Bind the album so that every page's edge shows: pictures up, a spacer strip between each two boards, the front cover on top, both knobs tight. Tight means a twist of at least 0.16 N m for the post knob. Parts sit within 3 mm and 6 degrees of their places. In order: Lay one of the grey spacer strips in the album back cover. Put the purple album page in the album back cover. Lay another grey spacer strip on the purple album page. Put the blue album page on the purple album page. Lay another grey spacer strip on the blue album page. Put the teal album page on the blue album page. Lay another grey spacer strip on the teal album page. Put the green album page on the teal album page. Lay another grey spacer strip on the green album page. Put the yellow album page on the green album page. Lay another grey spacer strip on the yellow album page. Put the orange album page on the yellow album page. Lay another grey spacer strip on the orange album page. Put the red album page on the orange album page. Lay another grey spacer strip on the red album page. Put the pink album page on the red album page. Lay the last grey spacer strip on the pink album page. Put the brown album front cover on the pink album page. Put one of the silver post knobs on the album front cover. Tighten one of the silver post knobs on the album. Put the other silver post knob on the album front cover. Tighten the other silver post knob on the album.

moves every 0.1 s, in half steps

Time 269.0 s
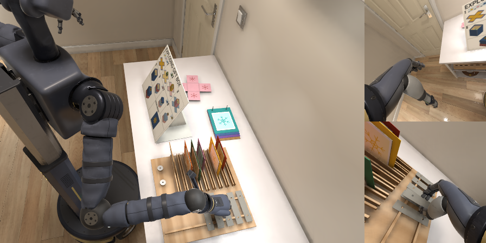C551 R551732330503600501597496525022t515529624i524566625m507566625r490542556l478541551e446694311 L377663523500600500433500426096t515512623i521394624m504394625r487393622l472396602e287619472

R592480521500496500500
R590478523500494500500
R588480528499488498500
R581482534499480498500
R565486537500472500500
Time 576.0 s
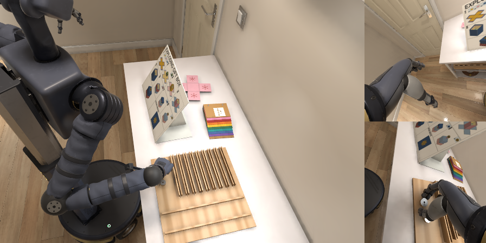C551 R491743370501600500530500595030t515524624i524569625m506569625r490540567l479539560e412696322 L377663523500600500433500426096t515512623i521394624m504394625r487393622l472396602e287619472

Rt500503500i500495500m500496500
Rt500503500i500495500m500496500
Rt500503500i500495500m500496500
Rt500503500i500494500m500496500
Rt500499500i500499499m500496500
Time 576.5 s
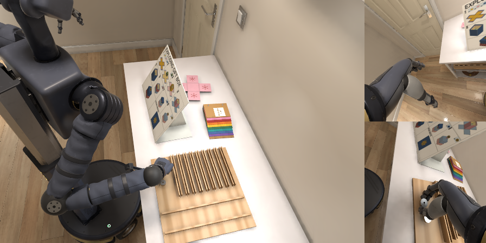C551 R491743370501600500530500595021t515528624i524563626m506564625r490540567l479539560e412696322 L377663523500600500433500426096t515512623i521394624m504394625r487393622l472396602e287619472

Ri500500499m500496500
Rt501508498i499495499m500498499r500500499l500500499
Rt502523493i498488497m500493496r500500497l501500497
Rt502524493i498487497m500492496
Rt502524492i498487495m500490496r500500497l501501497
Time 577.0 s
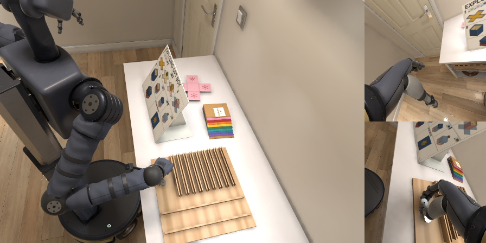C551 R491743370501600500530500595016t515530624i524560625m506562625r490540564l479539558e412696322 L377663523500600500433500426096t515512623i521394624m504394625r487393622l472396602e287619472

R502496499t502525491i497486495m500488495r500500497l501500497
R502490501r500500497
R505478503t502525490m499487493r500500497l500500498
R511464503500498500500t503526489m499486493r500500497l500500498
R525458507501496502500t503527489i498488495l500500498
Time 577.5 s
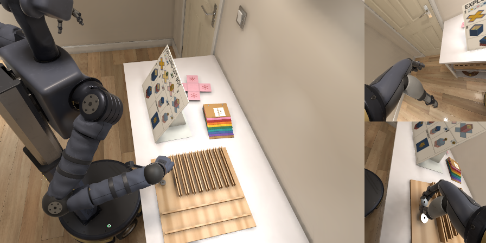C551 R493739370501600500529500596014t515532623i523558625m506562624r490540560l479539554e415695320 L377663523500600500433500426096t515512623i521394624m504394625r487393622l472396602e287619472

R541458513501492502500i498487494r500501497l500501498
R562464519500490500500i498486494m500485493
R578468525500488500500t503528488l500501499
R585470533500486500500t503529488r500501499l500501499
R583474542500486500500t503529487
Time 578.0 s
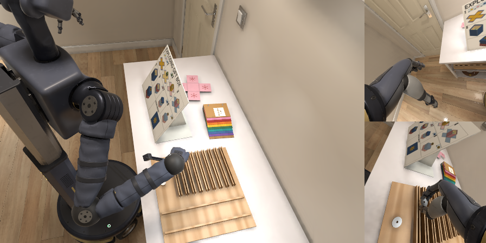C551 R509729376500600500520500598014t515532623i524558625m506562624r490541557l479541552e441698314 L377663523500600500433500426096t515512623i521394624m504394625r487393622l472396602e287619472

R579476554500488500500t504532485i497484494m499483492r499501499l500501499
R573476564500488500500r499501499
R570476567499490498500i497484493e612496527
R567478566501490498500t503531486r500501499
R565478566502490499500
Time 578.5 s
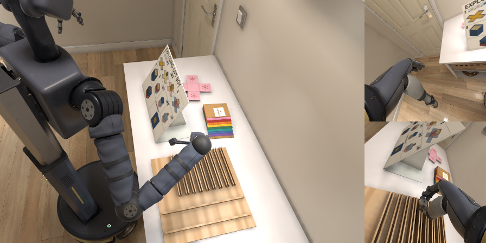C551 R529723392500600500509500600013t515533623i525558625m506562625r490542556l478542551e473697319 L377663523500600500433500426096t515512623i521394624m504394625r487393622l472396602e287619472

R565480571502492499500
R565482572502492499500
R563482571500490500500
R563480571499490498500
R561480574501492498500e572482566
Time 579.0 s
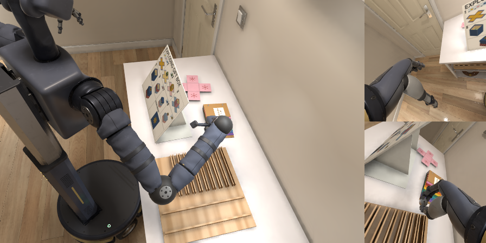C551 R547718411499600499500501600013t514533623i525558625m506562625r490543556l478542551e499689331 L377663523500600500433500426096t515512623i521394624m504394625r487393622l472396602e287619472

R556482577504492499500
R550484583502490499500
R541488590502490499500
R532490595502492499500
R527492598501494498500
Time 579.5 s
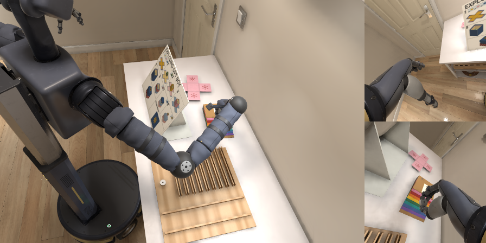C551 R559714433499600500493500600013t514533623i525558625m506562625r490543556l478542551e513687354 L377663523500600500433500426096t515512623i521394624m504394625r487393622l472396602e287619472

R527492596501492498500
R527494596502492499500
R528496596502492499500t506531486i496484493m500482491
R527496592501492498500
R526492586501494498500
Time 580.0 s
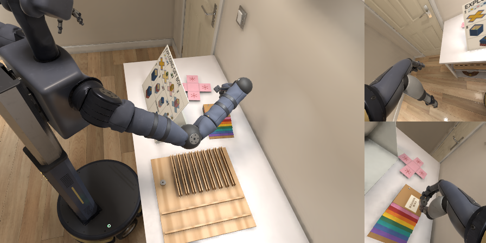C551 R567712458499600500486500599013t515532623i525558625m507562625r490543556l478542551e519683382 L377663523500600500433500426096t515512623i521394624m504394625r487393622l472396602e287619472

R520492575501494498500
R514494562
R511496545500496500500
R509498529
R505500515
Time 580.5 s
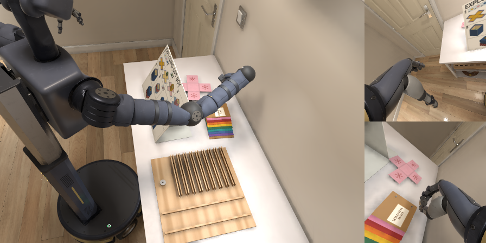C551 R572711473499600500482500598013t516532623i525558625m507562625r490543556l478542551e520673400 L377663523500600500433500426096t515512623i521394624m504394625r487393622l472396602e287619472

R502500506
hold
hold
hold
Rt504525490i496486494m498487494
Rt503521492i497488495m498489495
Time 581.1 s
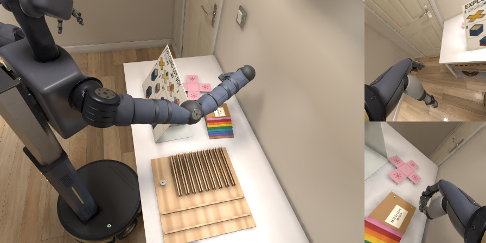C551 R572711473500600500482500598013t516532623i524558625m507562625r490543556l478542551e520673400 L377663523500600500433500426096t515512623i521394624m504394625r487393622l472396602e287619472

Rt503518494i497490496m499490496
Rt502515495i498490496m500492496
Rt502514496i498491497m500491497
Rt501513496i498492497m500492497
Rt501512496i498493497m500493497
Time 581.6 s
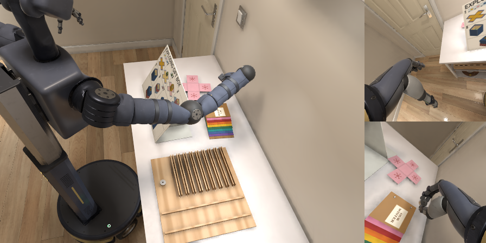C551 R572711473500600500482500598014t516531624i524558625m505561624r490543556l478542551e520673400 L377663523500600500433500426096t515512623i521394624m504394625r487393622l472396602e287619472

Rm500494497
Rt501512497m501494498
Rt501512497i499494498m501495498e506494492
R501500502e512484484
Re513478480
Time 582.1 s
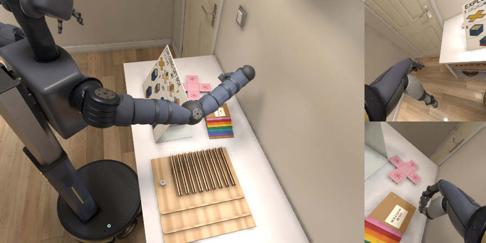C551 R572711473500600500482500598015t516530624i524558625m506562624r490543556l478542551e521672399 L377663523500600500433500426096t515512623i521394624m504394625r487393622l472396602e287619472

Rt500511497e511478482
Re511478482
Re509476483
Re510474485
Re509474487
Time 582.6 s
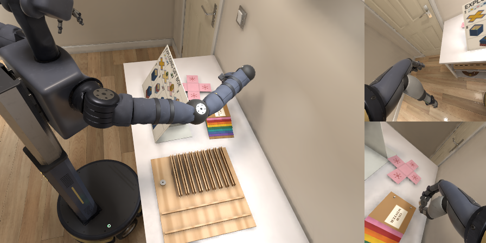C551 R572711474500600500482500598015t515530624i524558625m506562625r490543556l478542551e525665395 L377663523500600500433500426096t515512623i521394624m504394625r487393622l472396602e287620472

Re507474489
Re505472490
Re504474493
Re505474494
Re505472494
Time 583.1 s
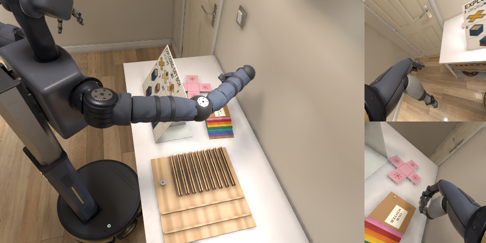C551 R572711474500600500482500598015t515530624i524558625m506562625r490543556l478542551e526658393 L377663523500600500433500426096t515512623i521394624m504394625r487393622l472396602e287619472

Re503472497
hold
Re501488496
hold
hold
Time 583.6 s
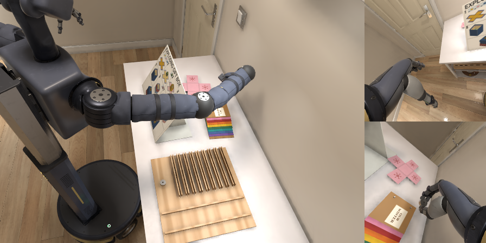C551 R572711474500600500482500598015t515530624i524558625m506562625r490543556l478542551e527654393 L377663523500600500433500426096t515512623i521394624m504394625r487393622l472396602e287619472

hold
R499504498 L500504500
R499518498e501512498 L500518500e500516500
R500534500e501530498 L500534500e500534500
R500546500e500544500 L500546500e500546500
R501550502e500546500 L500550500e500544500
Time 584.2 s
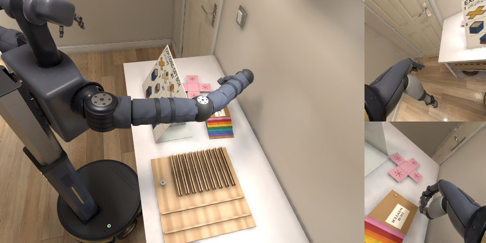C551 R572718473500600500482500598015t515530624i524558625m506562625r490543556l478542551e527660392 L377670523500600500433500426096t515512623i521394624m504394625r487393622l472396602e287625472

R500550500e500546500 L500548500e500544500
R500540500e501542498 L500540500e500544500
R500522500 L500522500e501532502
hold
hold
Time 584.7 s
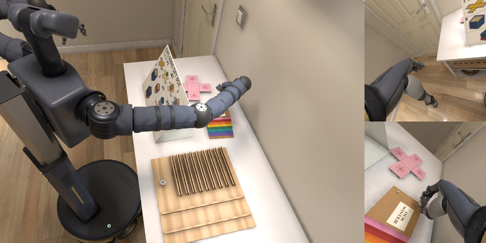C551 R572726474500600500482500598015t515530624i524558625m506562625r490543556l478542551e527668393 L377678523500600500433500426096t515512623i521394624m504394625r487393622l472396602e287634472

hold
L499502498
hold
R500504500
R500508500
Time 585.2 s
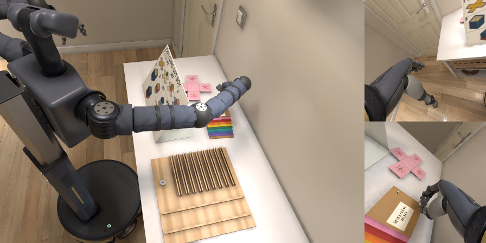C551 R572726473500600500482500598015t515530624i524558625m506562625r490543556l478542551e527668393 L377678523500600500433500426096t515512623i521394624m504394625r487393622l472396602e287634472

R500512500
R500516500
R500518500
R502520499
R502518499
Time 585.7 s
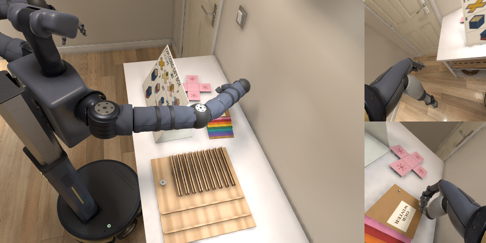C551 R572730474500600500482500598015t515530624i524558625m506562625r490543556l478542551e527671394 L377678523500600500433500426096t515512623i521394624m504394625r487393622l472396602e287634472

R502514499
R500508500
R500504500
hold
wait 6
R502502499
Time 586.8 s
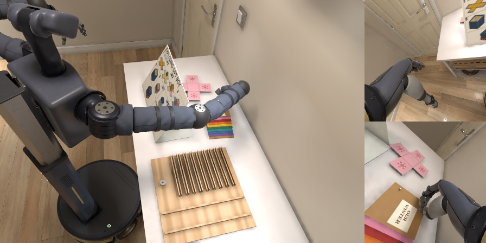C551 R572733474500600500482500598015t515530624i524558625m506562625r490543556l478542551e526672395 L377678523500600500433500426096t515512623i521394624m504394625r487393622l472396602e287634472

hold
R500504500
hold
R499506498
hold
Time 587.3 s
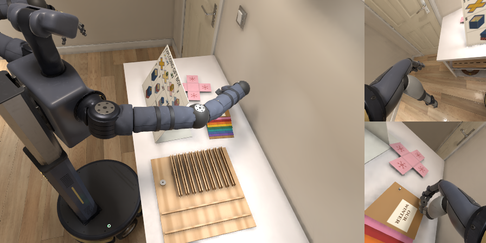C551 R572733473500600500482500598015t515530624i524558625m506562624r490543556l478542551e526672395 L377678523500600500433500426096t515512623i521394624m504394625r487393622l472396602e287634472

R499508498
R500510500
hold
hold
hold
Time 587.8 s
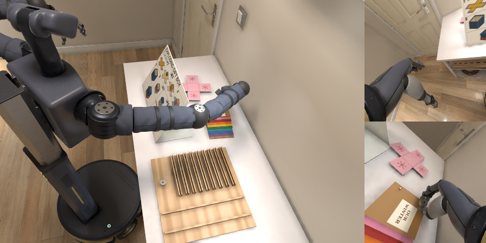C551 R572733473500600500482500598015t515531624i524558625m506562624r490543556l478542551e526672395 L377678523500600500433500426096t515512623i521394624m504394625r487393622l472396602e287634472

hold
hold
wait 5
R499510498
hold
R499508496
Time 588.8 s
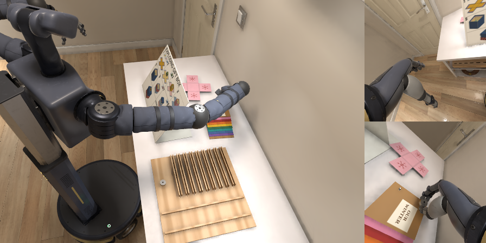C551 R572733473500600500482500598015t515531624i524558625m506562624r490543556l478542551e526672395 L377678523500600500433500426096t515512623i521394624m504394625r487393622l472396602e287634472

R498508494
R499508496
R499502496
hold
R499502498
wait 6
R499504498
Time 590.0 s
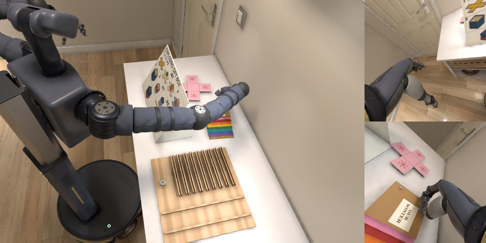C551 R572734473500600500482500598015t515530624i524558625m506562624r490543556l478542551e526672394 L377678523500600500433500426096t515512623i521394624m504394625r487393622l472396602e287634472

R499504498500502500500t502516495i498492497m500492497
R499504498500512500500t502518494i498491497
R499504498500524500500
R499504498500530500500m499491497
R500504500500532500500
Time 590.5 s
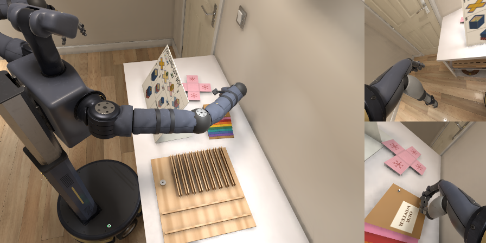C551 R572734473500600500496500600014t514531624i524558625m506563625r490543556l478542551e527672388 L377678523500600500433500426096t515512623i521394624m504394625r487393622l472396602e287634472

R500504500500532500500
R500504500500530500500t504517495
R500504500500520500500
hold
hold
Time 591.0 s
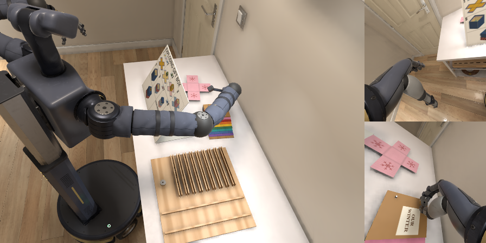C551 R572734473500600501516499599014t514531624i524557625m505562625r490543556l478542551e528670383 L377678523500600500433500426096t515512623i521394624m504394625r487393622l472396602e287634472

hold
hold
hold
R501504498500514500500e503488495
R501504498500526500500
R500506500500532500500
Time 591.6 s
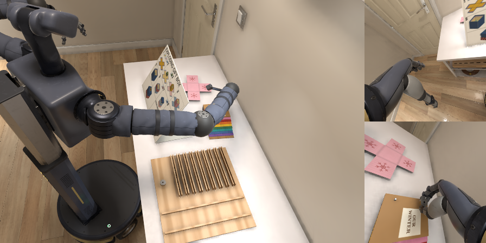C551 R572734473500600501528499596014t515531624i524558625m505562625r490543556l478542551e529667382 L377678523500600500433500426096t515512623i521394624m504394625r487393622l472396602e287633472

R500506500498532501500
R500504500498532501500
R502504499500532500500
R500504500500534500500e501476502
R500504500500534500500
